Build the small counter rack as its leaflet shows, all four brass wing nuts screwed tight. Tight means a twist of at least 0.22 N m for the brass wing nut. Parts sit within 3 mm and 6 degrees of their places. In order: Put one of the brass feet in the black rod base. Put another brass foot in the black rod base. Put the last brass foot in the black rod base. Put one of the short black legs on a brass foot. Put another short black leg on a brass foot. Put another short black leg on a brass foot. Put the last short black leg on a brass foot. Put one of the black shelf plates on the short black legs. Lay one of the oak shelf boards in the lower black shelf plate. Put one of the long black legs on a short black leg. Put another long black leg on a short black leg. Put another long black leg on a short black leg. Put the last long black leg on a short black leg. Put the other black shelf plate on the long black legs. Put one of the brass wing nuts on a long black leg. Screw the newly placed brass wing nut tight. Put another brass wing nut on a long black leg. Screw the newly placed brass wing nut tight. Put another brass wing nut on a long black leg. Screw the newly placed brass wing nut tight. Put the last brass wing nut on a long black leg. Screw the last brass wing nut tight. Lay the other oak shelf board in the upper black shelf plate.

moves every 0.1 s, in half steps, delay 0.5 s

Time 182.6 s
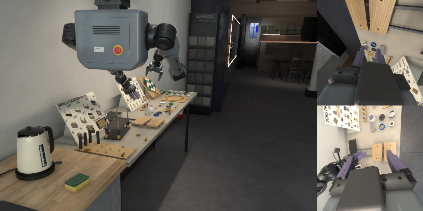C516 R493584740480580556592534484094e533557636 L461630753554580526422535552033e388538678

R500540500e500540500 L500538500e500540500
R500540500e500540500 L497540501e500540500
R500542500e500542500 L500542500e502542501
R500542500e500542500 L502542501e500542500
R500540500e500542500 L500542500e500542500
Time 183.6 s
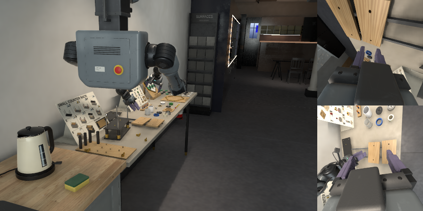C516 R493606740480581556592534484094e533580636 L461653753554580526422535552033e388561678

R499502502
hold
hold
hold
R492530503500500500460
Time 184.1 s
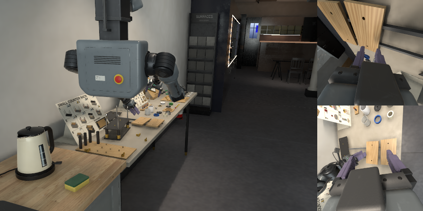C516 R493614740480580556592534484094e532590637 L461661753554580526422535552033e387571678

R484560506500500500460
R475584507500500500460
R471594512
R471600512502500501460
R472602510502500501460
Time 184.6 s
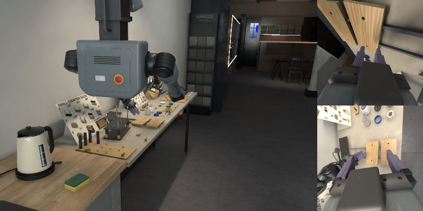C516 R492615741480580556592535484094e532590637 L461661753554580526422535552033e387571678

R472602510500500500472
R472596510
R477576508
R485554504
R492532503
